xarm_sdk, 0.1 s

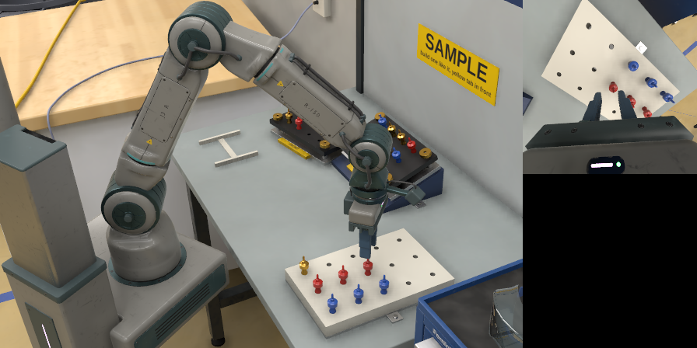R 267 -413 897, 0 1 -100, -97 -25 0, 29. Base. Camera -667 -939 1782, 64 53 -55, 60 -80 -7
arm.set_servo_cartesian([266.9, -412.6, 897.0, -179.7, 0.6, -75.4])
arm.set_gripper_position(227)
base.move(0.0, 0.0, 0.0)

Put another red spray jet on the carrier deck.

arm.set_servo_cartesian([262.8, -417.1, 891.1, -179.9, 0.3, -75.4])
